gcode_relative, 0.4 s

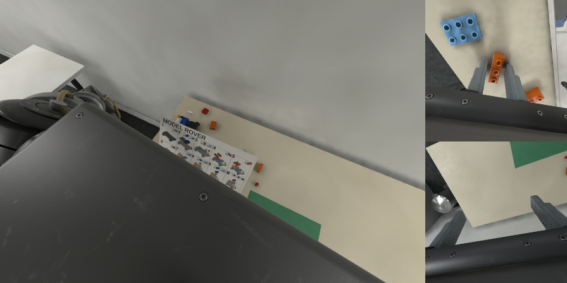R 357 -478 549, 0 0 -100, 0 100 0, 110. L 124 305 19, 0 0 -100, 87 -49 0, 29. Base. Head 32 62. Camera 105 34 831, 40 25 -88, 53 -85 0

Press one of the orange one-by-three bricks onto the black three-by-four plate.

T2 G91 G1 X0.0 Y0.0 Z0.0 A0.0 B0.0 C0.0 S0.3
